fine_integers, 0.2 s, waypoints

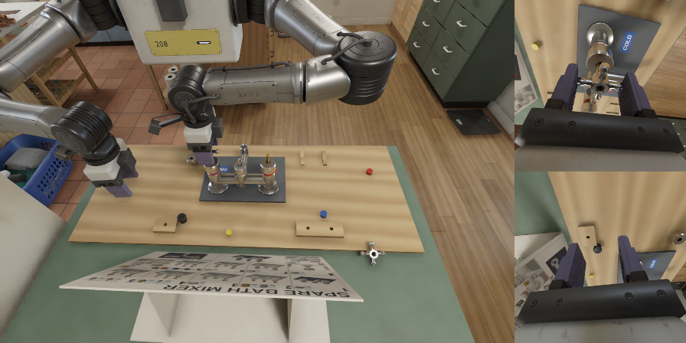R 474 -97 1010, 0 0 -100, -100 -8 0, 46. L 383 90 1024, 0 0 -100, -100 1 0, 55. Base. Camera 816 253 1485, -62 -6 -78, -4 100 -5
47438,-9719,100983,-23067,21322,-25,4554,38344,9028,102394,-22122,22288,-48,5531,0,0,0

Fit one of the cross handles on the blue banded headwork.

47432,-9732,100978,-23067,21321,-26,4554,38398,9051,102037,-22124,22287,-41,5048,-6,0,0
